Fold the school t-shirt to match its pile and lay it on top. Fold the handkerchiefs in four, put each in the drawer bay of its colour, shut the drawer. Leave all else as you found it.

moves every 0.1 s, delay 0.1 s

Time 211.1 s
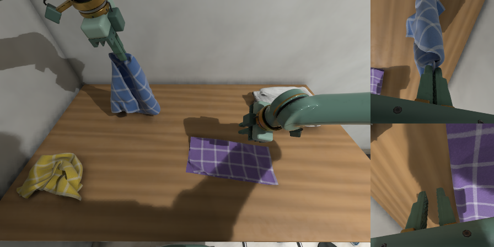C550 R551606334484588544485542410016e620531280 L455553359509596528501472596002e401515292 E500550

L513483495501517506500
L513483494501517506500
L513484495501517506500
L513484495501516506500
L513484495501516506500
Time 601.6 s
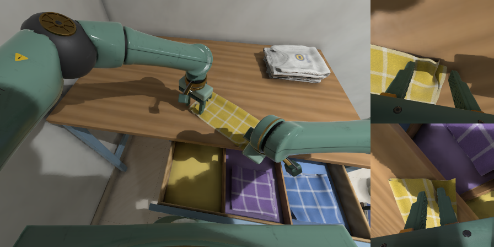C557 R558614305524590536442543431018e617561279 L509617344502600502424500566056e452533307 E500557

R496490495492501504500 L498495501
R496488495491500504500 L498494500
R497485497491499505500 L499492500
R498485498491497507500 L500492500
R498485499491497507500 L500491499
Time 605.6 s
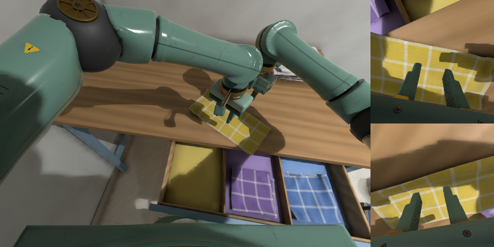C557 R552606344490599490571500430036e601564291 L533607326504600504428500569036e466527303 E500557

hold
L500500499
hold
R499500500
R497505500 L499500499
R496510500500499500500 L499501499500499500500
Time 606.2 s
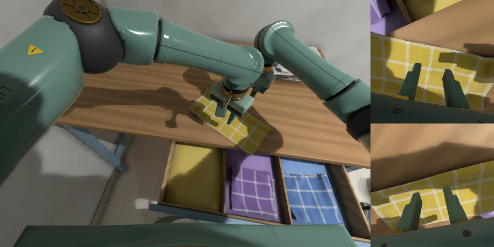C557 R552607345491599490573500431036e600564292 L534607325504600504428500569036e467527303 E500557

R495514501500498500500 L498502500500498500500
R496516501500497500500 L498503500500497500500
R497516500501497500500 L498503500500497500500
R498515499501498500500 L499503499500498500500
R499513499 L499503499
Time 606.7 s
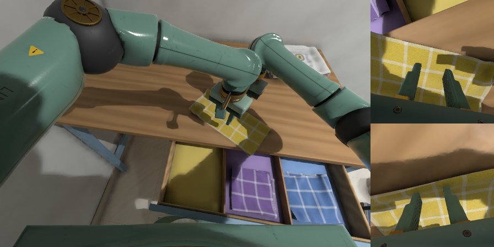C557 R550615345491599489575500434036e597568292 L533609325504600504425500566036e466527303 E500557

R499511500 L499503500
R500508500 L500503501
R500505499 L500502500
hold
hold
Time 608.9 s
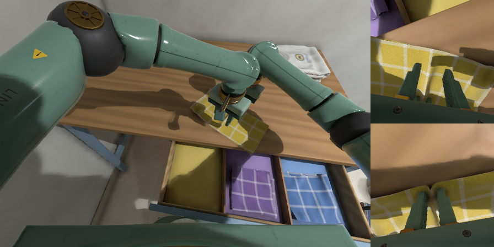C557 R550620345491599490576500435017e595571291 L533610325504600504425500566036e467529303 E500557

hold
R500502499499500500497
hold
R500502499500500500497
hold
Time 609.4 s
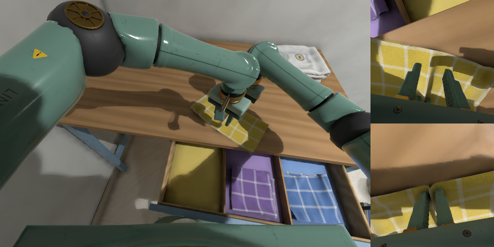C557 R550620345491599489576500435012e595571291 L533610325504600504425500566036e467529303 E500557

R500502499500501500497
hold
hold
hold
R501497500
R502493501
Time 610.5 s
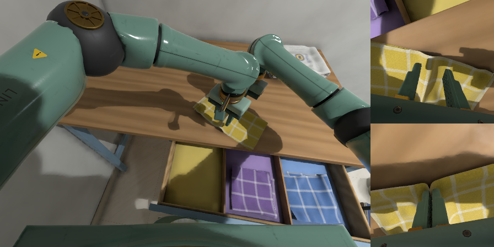C557 R551615346491599490575500434003e596568292 L533610325504600504425500566036e466529303 E500557

R500497500
hold
hold
hold
L501503502500500500509
L502508505499501501500
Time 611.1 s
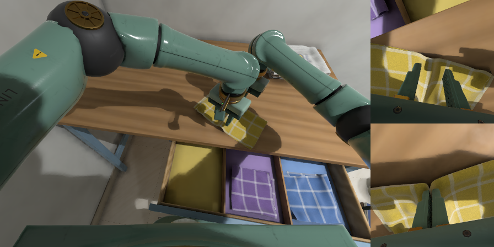C557 R551613347491599490575500434003e596567292 L533610325504600504425500566036e466529303 E500557

L502511505499502501500e505517499
L502513504499502501500e503520499
L501514502e502518499
L501514500
L500512500
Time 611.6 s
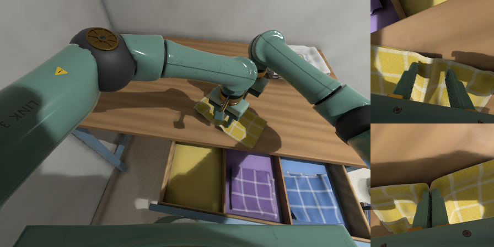C557 R551613347491599490575500434003e596567292 L534616328502600502426501568045e469537303 E500557

L500510499
hold
L500501500
hold
hold
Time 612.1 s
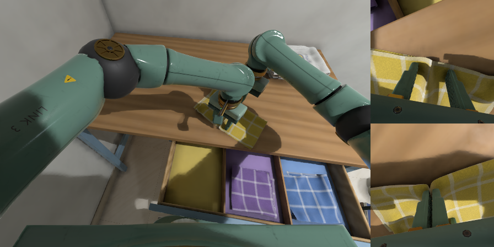C557 R551613347491599490575500434003e596567292 L534620328502600502427500568045e469540302 E500557

L500501499500500500497
hold
L500501500500500500497
hold
L500501499501500500497
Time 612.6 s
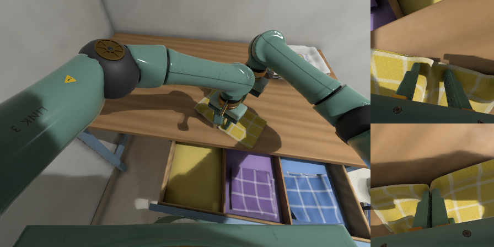C557 R551613347491599490575500434003e596567292 L534620328502600502427500568039e469540302 E500557

hold
L500501499500500500497
hold
L500502500500500500497
hold
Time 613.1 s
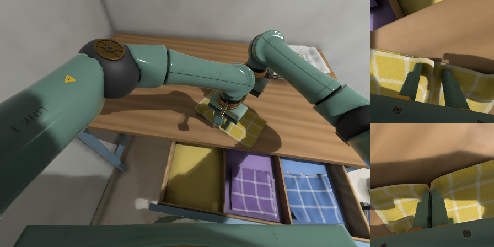C557 R551613347491599490575500434003e596567292 L534620328502600502427500568031e469540302 E500557

L499501500500500500497
hold
L499502500500500500497
hold
L500501499500500500497
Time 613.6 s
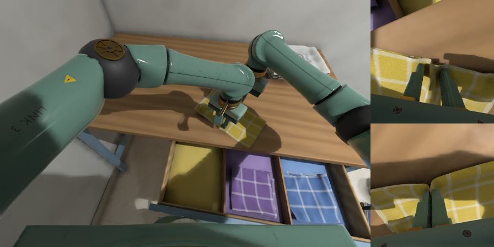C557 R551613347491599490575500434003e596567293 L534620328503600502427500568026e469540302 E500557

hold
L500502500500500500497
hold
L499501499500500500497
hold
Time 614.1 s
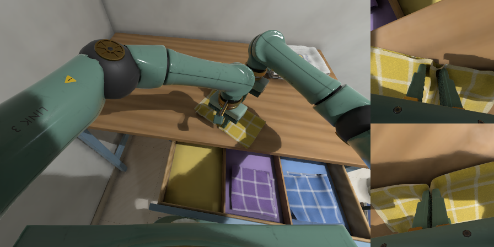C557 R551613347491599490575500434003e596567293 L534620328503600502427500568019e469540302 E500557

L499502500500500500497
hold
L500501500500500500497
hold
L499502499500500500497
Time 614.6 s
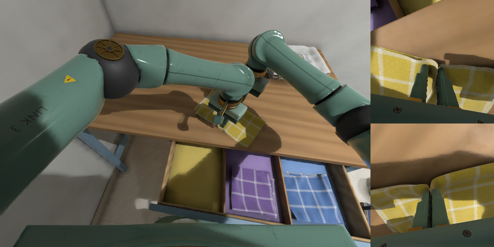C557 R551613347491599490575500434003e596567292 L534620328503600502427501568014e469540302 E500557

hold
L499502500500500500497
hold
hold
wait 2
L499502500501500501494
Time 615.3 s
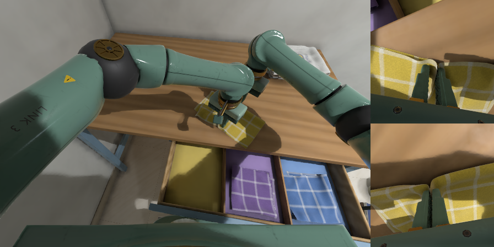C557 R551613347491599490575500434003e596567293 L534620328503600502427501568011e469540303 E500557

L499502500501500501494
hold
hold
R500496499 L499498500
R500493499 L499493499
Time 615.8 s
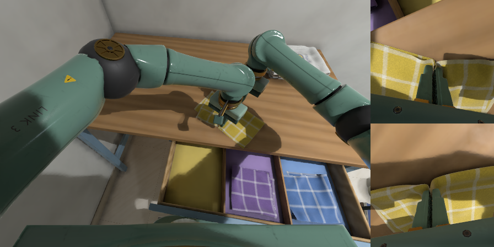C557 R551613347491599490575500434003e596567293 L534620328502600503427500568003e469540302 E500557

R501490500 L500489499
R500489500 L500486499
R499488499 L500486500
R499489499 L500486501
R500490499 L500488500
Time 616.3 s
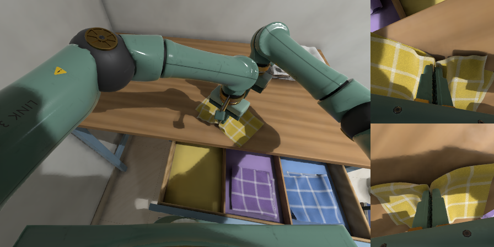C557 R551608346491599490575500434003e598565293 L534614328502600503427500568003e468536303 E500557

R500492500 L500490499
L500494499
R500498500
R500499499
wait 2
R500497500 L500496499
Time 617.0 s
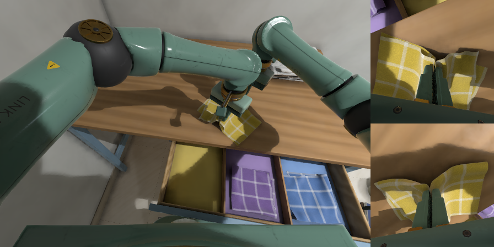C557 R551605346491599490575500434003e598563294 L534611328502600503427500568003e468534303 E500557

R500493500 L500492499
R500490500 L500489500
R499489499 L500488500
R499487499 L500487500
R500484499 L500485500
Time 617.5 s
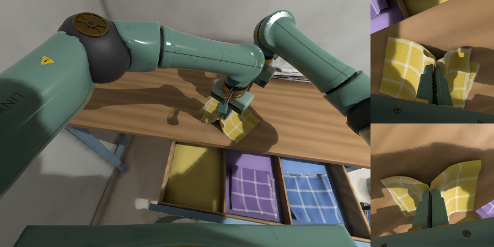C557 R551602347491599490575500434003e598560294 L534607328502600503427500568003e467531303 E500557

R500483498500500499500 L500484500
R500483498 L499483500500500499500
R500483499500501500500 L499483500
R500483500 L499482499e498486499
R500483499500502500500 L499481499501501500500
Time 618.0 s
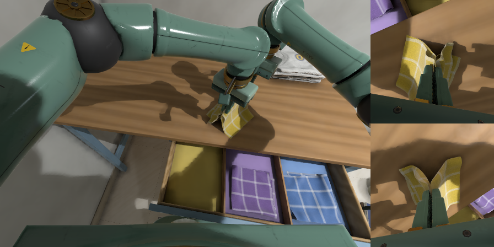C557 R551593346492599490575500434003e600555296 L534599328503600503427500568003e466527303 E500557

R500482498500503499500 L498480500501502499500
R499482498500504499500 L496482500501504499500
R498484498500505500500 L495484502501505499500
R498488497501506500500 L495488501501505499500
R498491496501507500500 L494491501501506499500
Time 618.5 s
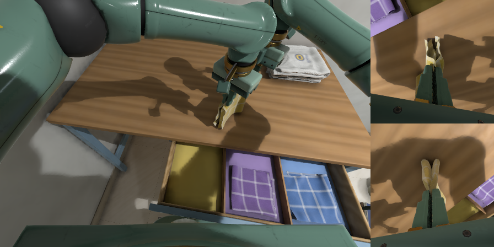C557 R551585346492599491571499429003e601548297 L533589328505600504430500572003e463520303 E500557

R496493496501508500500 L493494501501508500500
R496494496501509501500 L492495501501509500500
R496495496501510501500e503501498 L491496502502510500500
R495496495502511501500 L489496502503511501500
R493497494503512501500 L487497503503512501500
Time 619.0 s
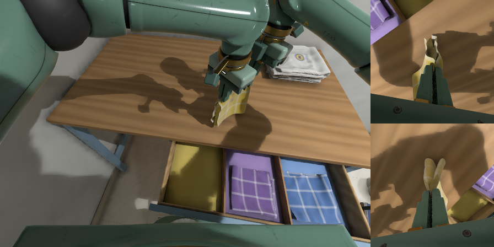C557 R549581344490599494559501419003e603546296 L529586329506600506442499581003e457519304 E500557

R492497493503513501500 L487497503503513501500
R491498493503513501500 L487498503503513501500
R491498493503513501500 L487498502503513501500
R492498493503513501500 L487499502503513501500
R491499493503513501500 L487499503503513500500
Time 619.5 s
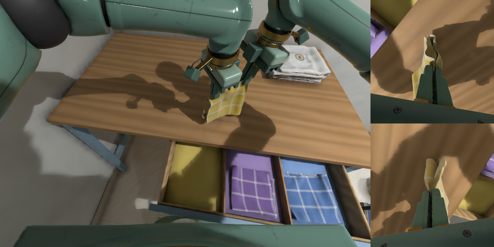C557 R545580341488599503538507408003e605546294 L522585331507599510462493592003e450519306 E500557

R490499492503512501500 L487499503503513500500
R490499492503512500500 L487500502504512500500
R489500492503512500500 L486500502504512500500
R488500492503512500500 L486500502503512500500
R488501491503512500500 L487500502503512500500
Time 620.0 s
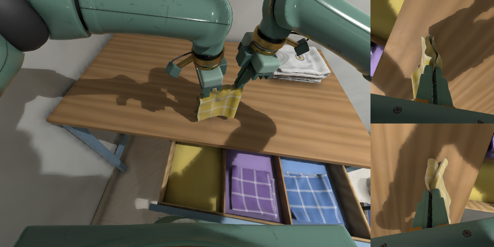C557 R540580337489599511516513402003e606545294 L515585333509598515485487598003e440521307 E500557

R489501491503511500500 L488501501503511500500
R489500492503510500500 L489501500503510500500
R489500492503510500500 L489501500503510500500
R490501493503509500500 L490501501503509500500
R492500494502508500500 L492501501503508500500
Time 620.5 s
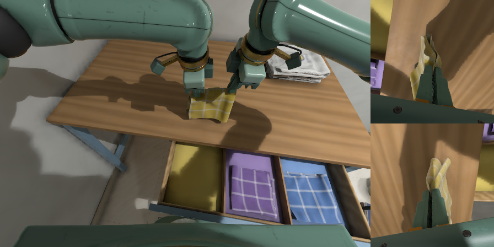C557 R534581333492598519496519402003e604543295 L509585334513598518505481598003e431524307 E500557

R493500495502506499500 L494500500502506500500
R494500495502505499500 L495500500501505500500
R496500497 L496500500501503500500
hold
hold
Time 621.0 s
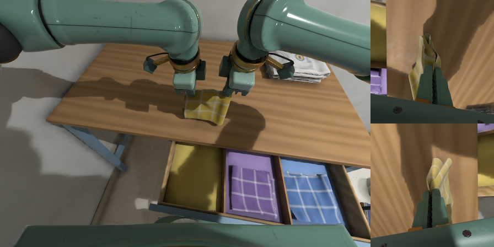C557 R531581330495597523486522404003e602541297 L506586334515597520516478596003e427525306 E500557

hold
hold
hold
hold
hold
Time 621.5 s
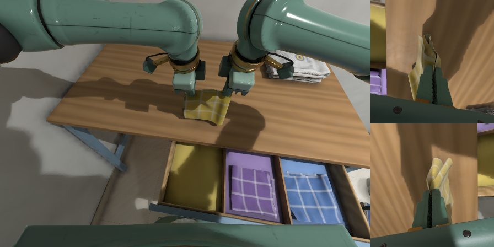C557 R530581331495597523486522404003e602541297 L506586334515597520516478596003e427525306 E500557

hold
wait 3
R500503497 L500503497
R500506494502500500500 L500507494501500499500
R499509491 L499510492503500499500
R498511490503501500500 L499512491503500500500
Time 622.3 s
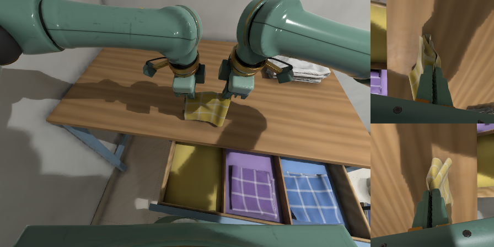C557 R530583329495597525486524404003e602542297 L506588333516596521515476596003e426526306 E500557

R498513488503500499500 L498514491503500500500
R498514487504500499500e500513498 L498515490503500499500
R497515485 L498514488504500499500e497504500
R497515483503500500500 L499514486
R497515481 L498513484502500500500
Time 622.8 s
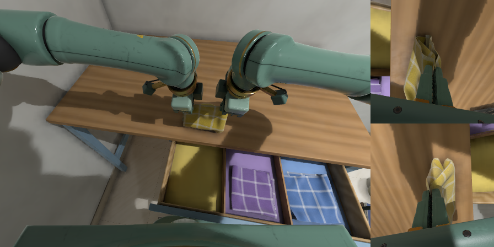C557 R529590322496595530486529405003e603547296 L505595327517595527515470594003e425529306 E500557

R497515480 L498512483
R496514479 L497512482
R497514479 L498512482
R497514478 L498511481
R497515478 L497512481
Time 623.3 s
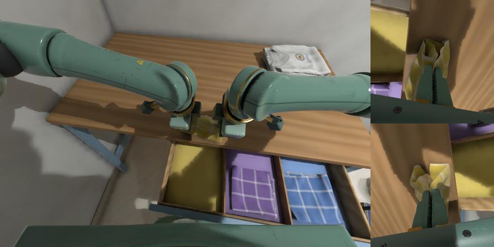C557 R528598312496595531486531406003e602551295 L504602319517594528515469594003e424532306 E500557

R496516479498500500500 L497513482499500500500
R496517480497500500500 L496515482497500500500
R497519479496500500500 L497516481496500501500
R497519479496500501500 L497516481496500501500
R497520479496500501500 L497517481495500501500
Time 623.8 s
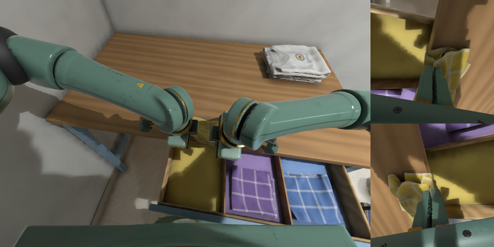C557 R526607301496596527486526405003e600557295 L502610309516596525515473595003e425536306 E500557

R497521479495500501500 L496518481495500501500
R497521480495500501500 L497517482495500501500
R498520482495500501500e499519490 L497517483495500501500
R497519482495500501500 L497517483495500501500
R497518482495500501500 L498517484495500500500
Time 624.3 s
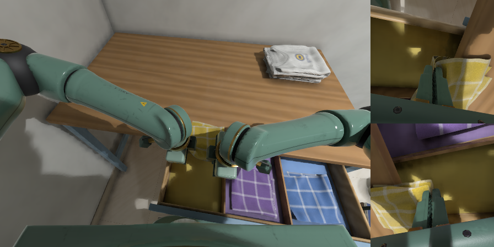C557 R525619291494598519485518403003e599566291 L500620299514598516515482597003e425543306 E500557

R497518483495500501500 L498518483495500500500
R498519484494500501500 L497518482494500501500
R498519483494500501500 L497518482494500501500
R498519483494500501500 L497519482493500501500
R497519482493500501500 L496519482493500501500
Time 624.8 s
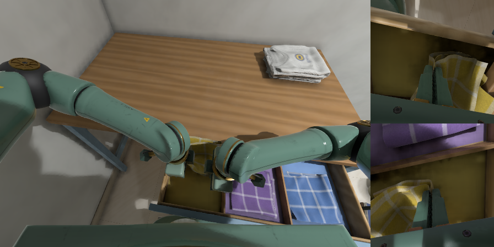C557 R523629282493599509485508401003e599574287 L499630290513599506515492599003e426550305 E500557

R497518482492500501500 L496518481492501501500
R498516482492500501500 L497516482493500501500
R498514483494500501500 L497513484494500501500
R498511484496500501500 L498510485496500501500
R498508485497500501500 L498508486497500501500
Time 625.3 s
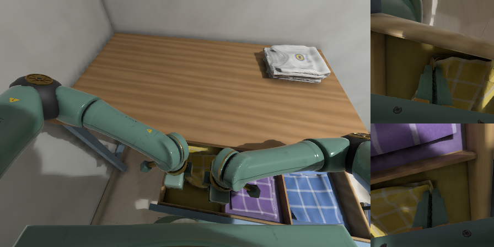C557 R522638273491600496485495401003e599580282 L497638281511599493516505599003e426558303 E500557

R498507487498500501500 L499506487498500500500
R498506489498500501500 L499505489498500500500
R498504491 L498504490
R499503493499500500490 L499503493499500500500
R499502495 L500501496
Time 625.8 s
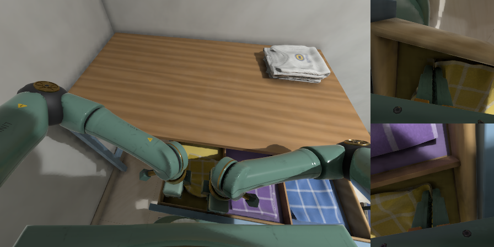C557 R521641267490599493485491402004e598583280 L497641275511599490516508598003e426561302 E500557

R500501498
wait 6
L500500500
hold
hold
R500500500500500500515 L500500500500500500515
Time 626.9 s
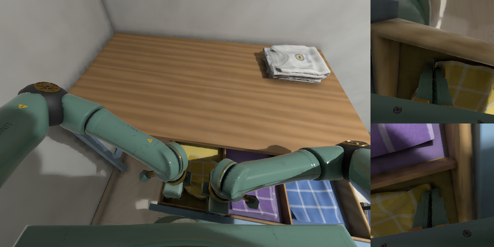C557 R521641266490599492485491402003e598584279 L497642275511599490516509598003e426562302 E500557

hold
hold
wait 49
R499499499 L499499498
R499499498 L499499496499500500500
R499498497499500500500 L499498495
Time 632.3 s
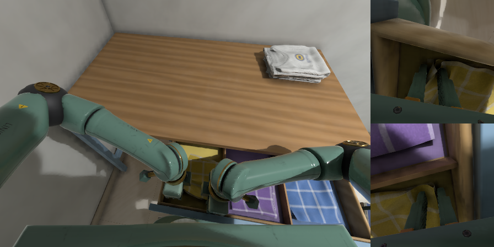C557 R521641266490599492485491402018e598584279 L497642275511599490516509598018e426562302 E500557

R499497497 L499497495
R499496497499500500500 L499496494499500501500
R500496497 L499496493
R500495498498500500500 L499495491498500500500
R500493499497500500500 L499494491498500500500
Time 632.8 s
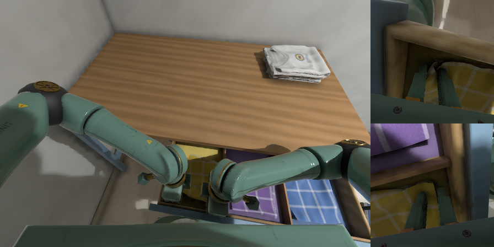C557 R520640265490599491485489402018e597584280 L496640272510599488515510598018e427561302 E500557

R500491500497500501500 L499492493497500500500
R500490500497500501500 L499491494
R501489500497500500500 L499489496498500501500
R500488500496500500500 L500486498498500501500
R500487501496500501500 L500485499497500501500
